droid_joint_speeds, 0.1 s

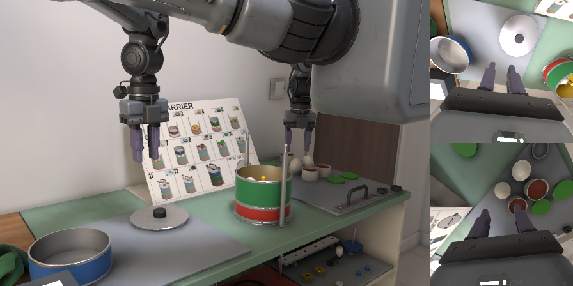R joints 106 47 -124 112 -66 -3 8, 451 -276 113, 7 -4 -100, -58 -82 0, 53. L joints 121 65 -124 129 -78 7 -30, 369 324 196, 0 0 -100, -1 -100 0, 28. Torso joints 482. Base. Camera -370 693 414, 78 -59 -23, -60 -80 1

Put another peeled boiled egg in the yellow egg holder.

[-0.62, 0.07, 0.18, -0.45, 0.24, -0.35, -0.71, 0.43, -0.14, -0.03, -0.06, -0.06, 0.13, -0.15, -0.02, 0.70, 0.062, 0.000, 0.000, 0.00]
